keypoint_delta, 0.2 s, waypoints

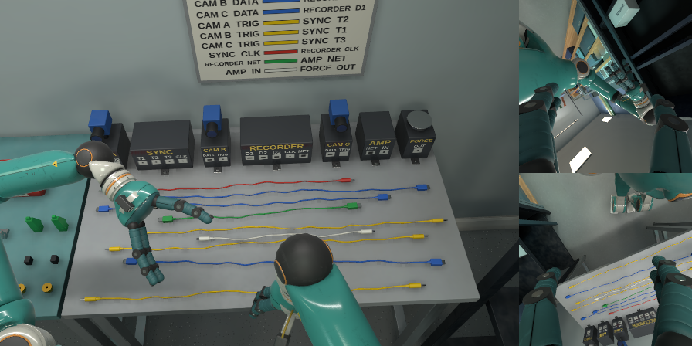R 39 779 248, 0 100 0, -94 0 34, 126, tips 0 -75 146, 12 74 147, -12 74 147. L -166 739 368, 71 24 -66, 66 -57 49, 126, tips 0 75 145, 12 -74 147, -12 -74 147. Base. Camera 1913, -2 81 58, 100 3 0

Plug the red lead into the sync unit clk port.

R500500500 L496513528510471576564434497
